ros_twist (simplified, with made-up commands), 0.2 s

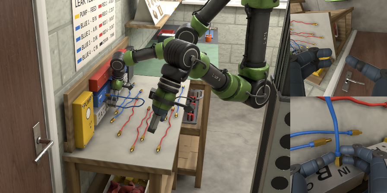R 640 -176 903, 8 43 -90, -9 90 42, 7, tips 0 -13 127, 12 10 130, -12 11 132. L 329 385 1142, 24 -37 -90, 16 93 -34, 24, tips 0 21 130, 12 -20 130, -12 -20 131. Base. Camera 187 1257 1614, 18 -90 -40, -98 -21 2

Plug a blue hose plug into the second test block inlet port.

right_twist: {linear: {x: 0.007, y: -0.003, z: 0.001}, angular: {x: 0.00, y: 0.00, z: 0.00}}
right_gripper: {position: 0.000}
right_thumb: {thumb_x: 0.000, thumb_y: 0.000, thumb_z: 0.000}
right_index: {index_x: 0.000, index_y: 0.000, index_z: 0.000}
right_middle: {middle_x: 0.000, middle_y: 0.000, middle_z: 0.000}
left_twist: {linear: {x: 0.000, y: 0.000, z: 0.000}, angular: {x: 0.00, y: 0.00, z: 0.00}}
left_gripper: {position: 0.024}
left_thumb: {thumb_x: 0.000, thumb_y: 0.000, thumb_z: 0.000}
left_index: {index_x: 0.000, index_y: 0.000, index_z: 0.000}
left_middle: {middle_x: 0.000, middle_y: 0.000, middle_z: 0.000}
cmd_vel: {linear: {x: 0.000, y: 0.000}, angular: {z: 0.00}}
